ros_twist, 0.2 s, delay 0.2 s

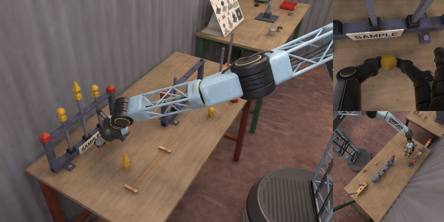R 995 262 57, 46 -27 -85, -45 -89 4, 15, tips 0 -21 175, 30 102 173, 0 17 178, -30 97 175. Base. Camera 519 1135 964, 18 -77 -61, -97 -23 0

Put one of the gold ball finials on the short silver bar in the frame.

twist: {linear: {x: -0.014, y: -0.023, z: 0.046}, angular: {x: 0.00, y: 0.00, z: 0.00}}
gripper: {position: 0.001}
thumb: {thumb_x: 0.000, thumb_y: 0.000, thumb_z: 0.000}
index: {index_x: 0.000, index_y: 0.000, index_z: 0.000}
middle: {middle_x: 0.000, middle_y: 0.000, middle_z: 0.000}
ring: {ring_x: 0.000, ring_y: 0.000, ring_z: 0.000}
cmd_vel: {linear: {x: 0.000, y: 0.000}, angular: {z: 0.00}}
